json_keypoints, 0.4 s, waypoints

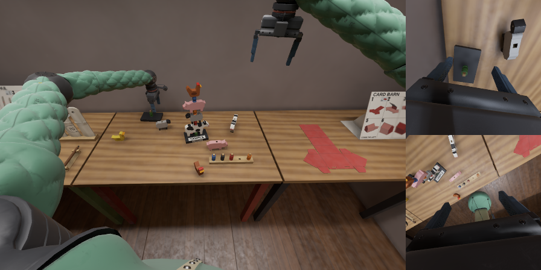R 761 -28 546, 0 0 -100, 0 -100 0, 110. L 917 607 120, 0 0 -100, -98 -20 0, 91. Base. Camera 144 29 739, 68 21 -70, 30 -96 0
{"right": {"points": [761.3, -27.3, 665.8, 761.1, 37.4, 545.6, 761.2, -92.6, 545.9]}, "left": {"points": [916.5, 608.0, 239.7, 862.4, 596.2, 119.7, 970.6, 618.7, 119.6]}, "base": [0.0, 0.0, 0.000]}

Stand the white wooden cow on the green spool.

{"right": {"points": [762.0, -27.4, 665.4, 761.7, 37.3, 545.3, 761.7, -92.7, 545.6]}, "left": {"points": [923.2, 467.6, 289.7, 860.6, 479.5, 173.9, 968.8, 458.3, 166.0]}, "base": [0.1, 0.2, 0.000]}
